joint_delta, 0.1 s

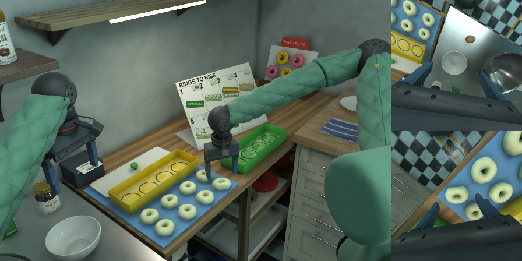R joints -14 117 10 127 108 -69 84, 561 -448 67, 0 0 -100, 69 72 0, 84. L joints 98 23 -67 94 99 -115 75, 740 -8 296, 0 0 -100, 0 100 0, 110. Torso joints 516. Base. Camera 159 413 759, 44 -76 -48, -88 -48 -4

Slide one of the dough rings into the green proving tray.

R501506495499504506552500 B500500500
